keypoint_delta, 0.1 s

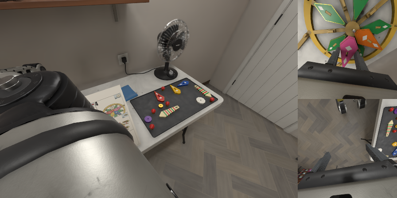R 338 126 56, 0 100 0, -66 0 75, 110. L -508 462 419, -1 100 0, -91 0 42, 44. Base. Head 49 46. Camera 1264, 0 72 70, 100 0 0

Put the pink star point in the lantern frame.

R500500500 L499502499509500496491500504 B500500500 E500500
